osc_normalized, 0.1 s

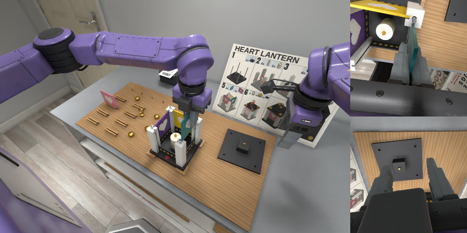R 567 -346 191, 0 0 -100, -98 -19 0, 55. L 482 -98 190, 1 0 -100, 1 -100 0, 7. Base. Camera 173 -265 580, 55 41 -73, 55 -83 -5

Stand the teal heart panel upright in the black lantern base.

[0.000, 0.000, 0.000, 0.000, 0.000, 0.000, -0.17, 0.001, -0.001, -0.073, 0.000, 0.000, 0.000, 0.99, 0.000, 0.000, 0.000]
